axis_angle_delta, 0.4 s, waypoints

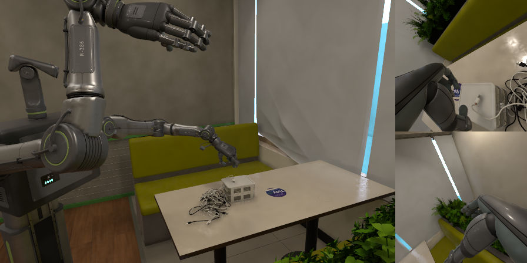R 675 28 853, 32 79 -52, 95 -31 11, 114, tips 18 -13 147, 25 124 148, 5 125 149, -15 125 145, -33 123 122. L 547 764 206, 7 32 -94, -98 20 0, 26, tips 19 -25 128, 20 -86 129, 8 -51 88, -12 -48 78, -25 -46 71. Camera 983 -574 783, -42 88 -24, 91 42 -5

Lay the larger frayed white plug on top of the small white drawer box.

right position: 0.1 0.0 0.0; rotation: 0.84 -0.42 -0.34 0.1
left position: -0.6 -0.6 1.6; rotation: -0.20 0.04 -0.98 3.0; gripper: 2.7; thumb: 0.0 0.0 0.0; index: 0.0 0.0 0.0; middle: 0.0 0.0 0.0; ring: 0.0 -0.1 -0.1; little: 0.0 0.0 0.0
